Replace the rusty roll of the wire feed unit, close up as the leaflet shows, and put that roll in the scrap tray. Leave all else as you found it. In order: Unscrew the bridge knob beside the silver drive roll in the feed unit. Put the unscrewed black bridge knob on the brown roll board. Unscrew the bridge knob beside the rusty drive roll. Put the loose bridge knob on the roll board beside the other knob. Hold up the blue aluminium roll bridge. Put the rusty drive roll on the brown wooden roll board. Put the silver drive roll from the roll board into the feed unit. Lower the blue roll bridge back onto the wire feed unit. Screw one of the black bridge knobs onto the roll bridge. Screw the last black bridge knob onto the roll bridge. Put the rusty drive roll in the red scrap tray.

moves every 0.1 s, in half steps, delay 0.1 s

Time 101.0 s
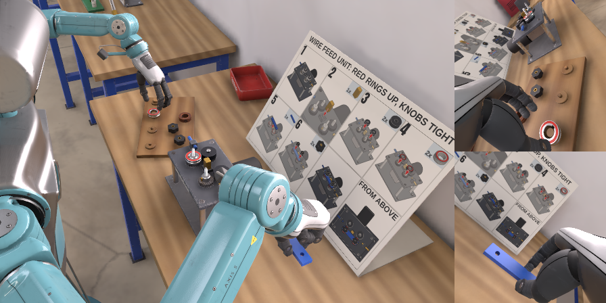C540 R528650363498600505590500544006t515533624i516562625m507545563e469633295 L446681513500600500420500560046t515484624i524423625m506423625e357636536

hold
L500504500t500499500i500501500
L498516501t500494500i499503500m500503500
L496526499t500499500i500501500m500501500
L497532499
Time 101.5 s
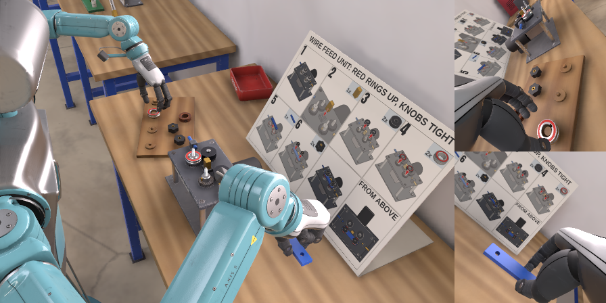C540 R528650363498600505590500544006t515533624i516562625m507545563e469633295 L445685513500600500420500560042t515481624i524425625m506424625e357637536

L497532499i500499500
L498526501
L500518500t500496500i500505500m500504500
L500510500t500495500
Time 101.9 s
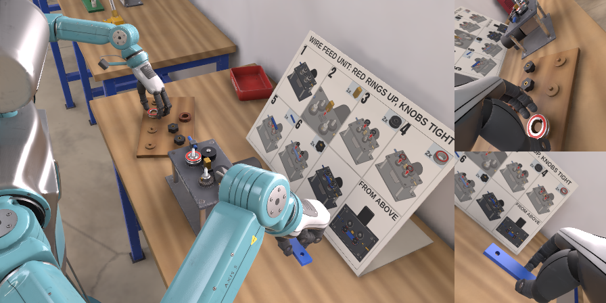C540 R528650363498600505590500544006t515533624i516562625m507545563e469633295 L445690513500600500420500560042t515482624i524425625m506425625e357637536

Lm500504500
Lt500496500i500504500m500504500
Lt500496500i500504500m500504500
Lt500496500i500504500m500504500
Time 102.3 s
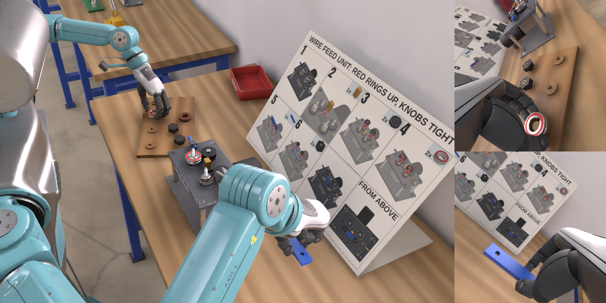C540 R528650363498600505590500544006t515533624i516562625m507545563e469633295 L445690513500600500420500560032t515477624i524431625m506430625e357638536

Lt500501500i500499500m500501500
Lt500493498i499503499m500502499
Lt501485496i499507498m500506498
Lt502478494i499511498m500509497
Lt502480495
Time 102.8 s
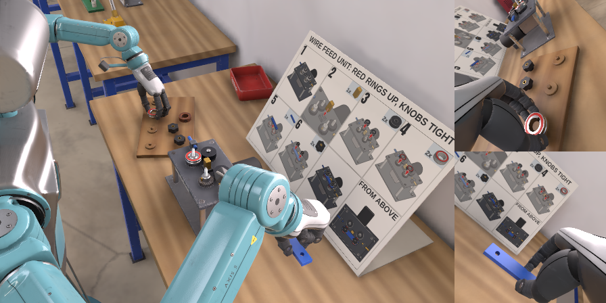C540 R528650363498600505590500544006t515533624i516562625m507545563e469633295 L445690513500600500420500560029t515475624i524431625m506431625e357638536

Lm500510497
Li498511497
hold
L500498500
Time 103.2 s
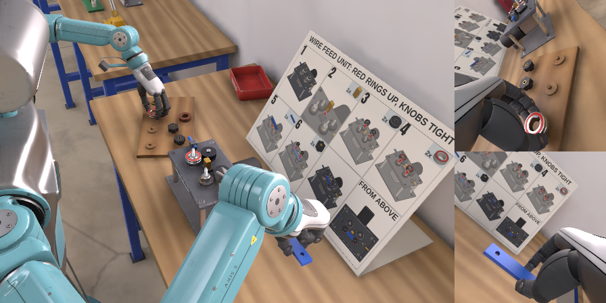C540 R528650363498600505590500544006t515533624i516562625m507545563e469633295 L445690513500600500420500560028t515475624i524432625m506432625e357638536

L500488500
L500470500
L500448500500504500500
L501424497500508500500
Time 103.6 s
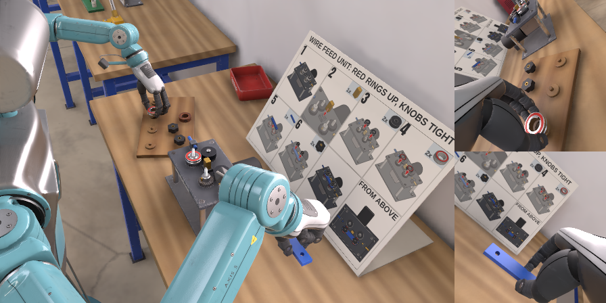C540 R528650363498600505590500544006t515533624i516562625m507545563e469633295 L445686513500600500420500560028t515475624i524432625m506432625e357637536

L505406490500512500500
L510400480500514500500e532472506
L518406465500514500500e544466505
L525416448501516502500
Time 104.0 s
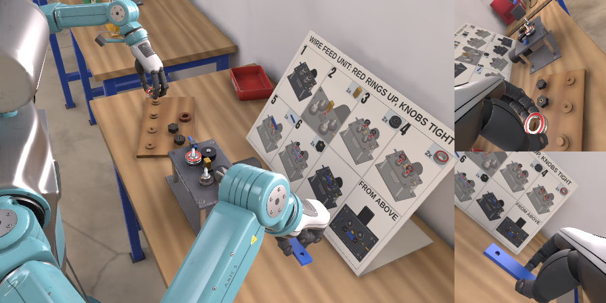C540 R528650363498600505590500544006t515533624i516562625m507545563e469633295 L447666510501600500426500567028t515475624i524432625m506432625e363632537

L532434432499516503500
L539452420498516501500
L542470410500514500500
L543484408500514500500e574468488
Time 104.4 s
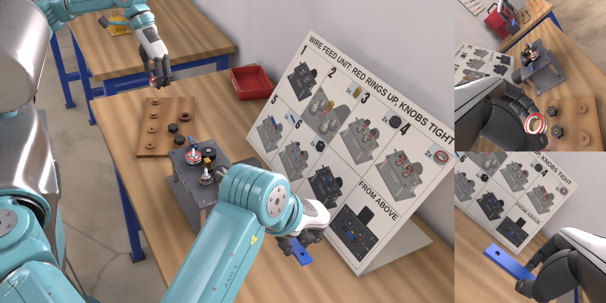C540 R528650363498600505590500544006t515533624i516562625m507545563e469633295 L454653495500600500434500576028t515475624i524432625m506432625e378625537

L545494405499512498500
L545498405499512498500
L545500405500512500500
L545500405499512498500e582480467
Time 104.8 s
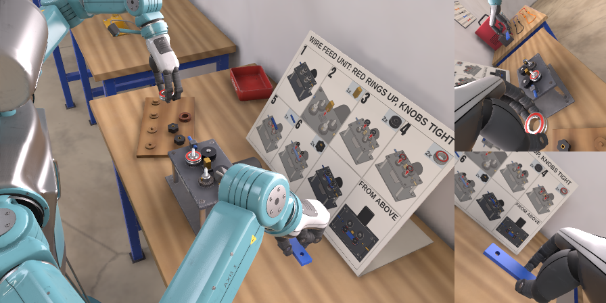C540 R528650363498600505590500544006t515533624i516562625m507545563e469632295 L463652475500600500442499581028t515475624i524432625m506432625e396620532

L545500405497512499500e581476459
L545498407497512499500e579478453
L545498407499512498500
L545500405499512498500
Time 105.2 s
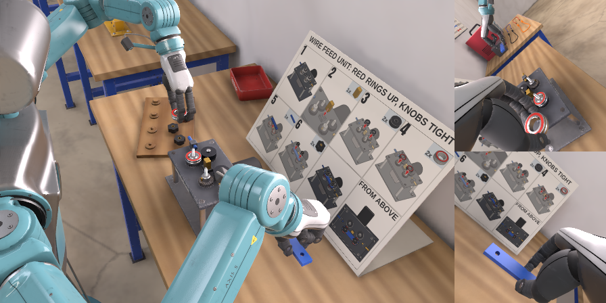C540 R528650363498600505590500544006t515533624i516562625m507545563e470633296 L473652454500600500449500586028t515475624i524432625m506432625e413615522

L545500405500512500500
L545500405500510500500e569490429
L541504408499510498500e562492427
L538510416499512498500e553502432
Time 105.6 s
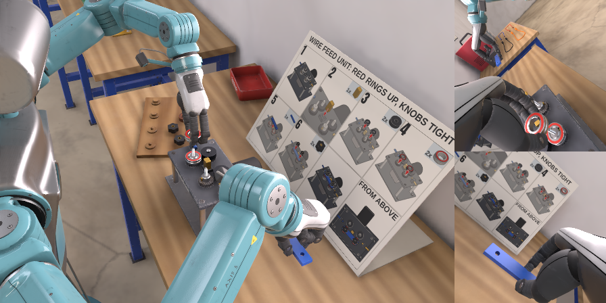C540 R528650363498600505590500544006t515533624i516562625m507545563e469633295 L484652432499600500458499591028t515475624i524432625m506432625e428614507

L532522437499510498500e541510446
L520528464499508498500
L506528485499506498500
L501514496
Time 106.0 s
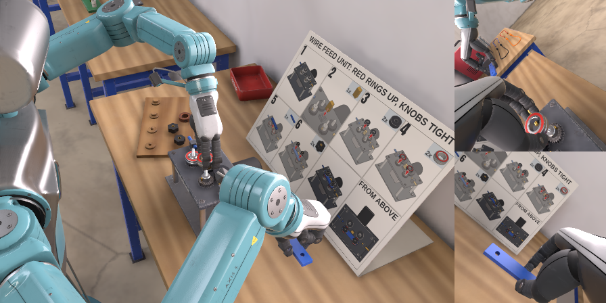C540 R528650363498600505590500544006t515533624i516562625m507545563e469633295 L488657422500600500463500593028t515475624i524432625m506432625e435617499

hold
hold
hold
L501502502
L501506502
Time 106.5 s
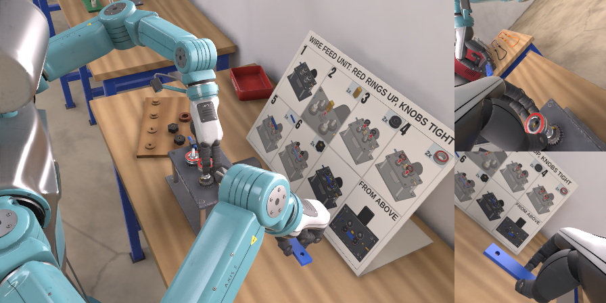C540 R528650363498600505590500544006t515533624i516562625m507545563e469633295 L488658422500600500464500593028t515475624i524432625m506432625e435617499

L500510500
L500510500
L500510500
L500510500
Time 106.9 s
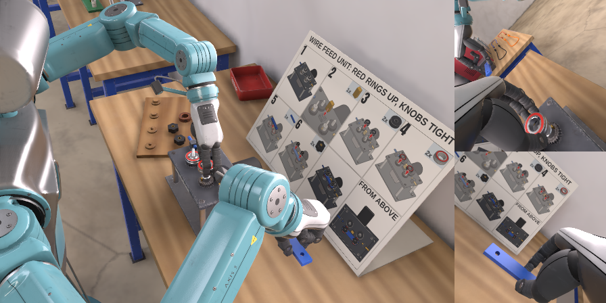C540 R528650363498600505590500544006t515533624i516562625m507545563e469633295 L488660422500600500464500593028t515475624i524432625m506432625e435618499

L500512500
L500512500
L500510500
L500510500
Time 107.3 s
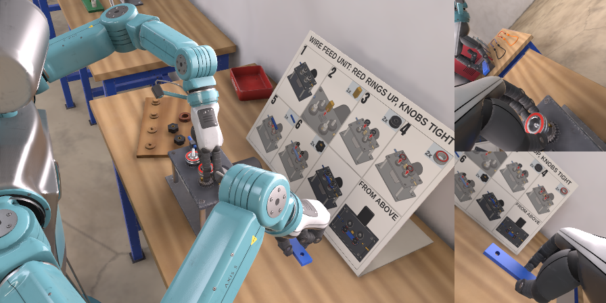C540 R528650363498600505590500544006t515533624i516562625m507545563e469633295 L488662422500600500464500593028t515475624i524432625m506432625e435620499

L500510500
L500510500
L500510500
L500512500
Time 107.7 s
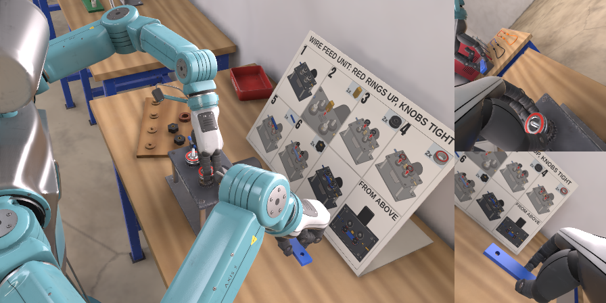C540 R528650363498600505590500544006t515533624i516562625m507545563e469633295 L488665422500600500464500593028t515475624i524432625m506432625e435621500

L501512502
L501514502
L500512500
L500510500
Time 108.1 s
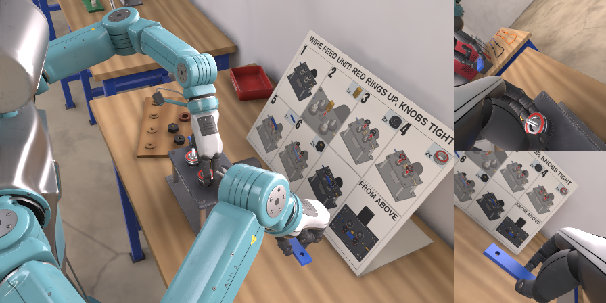C540 R528650363498600505590500544006t515533624i516562625m507545563e469633295 L488667422501600500464500593028t516476624i524432625m507432625e435622500

L502510499
L503506501
hold
hold
Lt500489498i499505499m499505499
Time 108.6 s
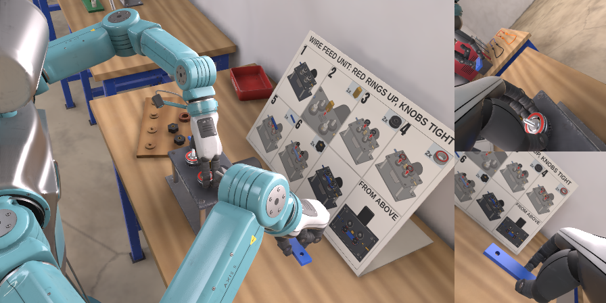C540 R528650363498600505590500544006t515533624i516562625m507545563e469633295 L488668422501600500464500593030t516477625i524432625m507432625e436623500

L503502501t500499500i500501500m500501500
Lt500501500i500499500m500499500
L503500501t500501500i500498500m500498500
L503484501t500501500i500498500m500497500e499484496
L502464499t500502500i500497500m500497500e496476495
L500448500500494500500t500505500i500495500m500494500e494470496
R499500503 L497442505500488500500t500504500m500496500e489464499
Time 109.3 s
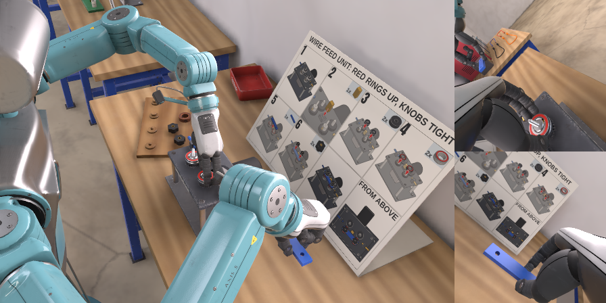C540 R528650363498600505590500544006t515533624i516562625m507545563e469633295 L488661422500600500463500593037t516480625i524427625m507428625e435618500

R489502516 L494450519500474500500t500502500e477458514
R476502535 L487460536500458500500e461450530
R461502559e516492516 L476478563500448500500e440452547
R450504578 L471490583498442501500e428460562
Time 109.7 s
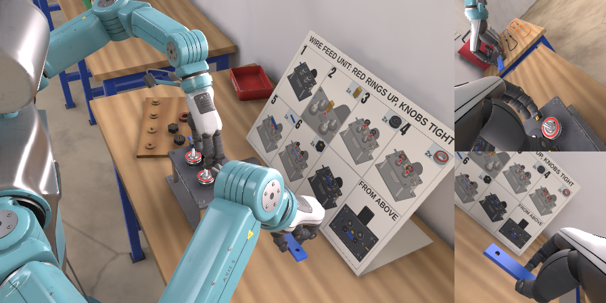C540 R525651368498600505590500543006t515533624i516562625m507545563e472632297 L486653428500600500443500582042t516482625i524425625m507425625e427609506

R442504586501500502500 L466498595498440501500e421464560
R441508589 L465502598501438502500e420468552
R443508590 L466504595501438502500e423474542
R442506591 L467506591501438502500t500499500i500501500e431480533
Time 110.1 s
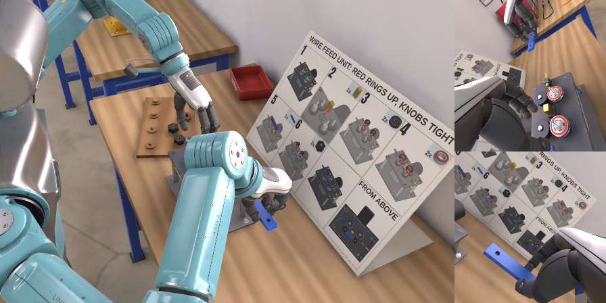C540 R511652389497600505590500543006t515533624i516562625m507545563e480630307 L478653450500600500410500544042t515482625i524425625m507425625e409602518

R441506589 L469510586500438500500e439486526
R441506589 L471518579500438500500e450490521
R441508589 L475528571501438502500
R442506591503500501500 L477534564501438502500
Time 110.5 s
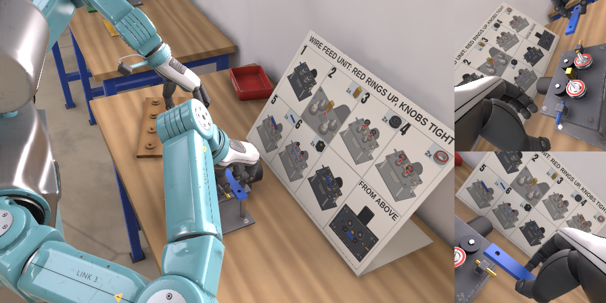C540 R500653405497600505590500543006t515533624i516562625m507545563e488626324 L473656466500600499400501506041t516481624i524426625m507425625e398600523

R442510586 L480544555501438502500
R447514581 L482552548500436500500
R463520559 L485562539502436499500e527498487
R479524532 L489568531503438501500
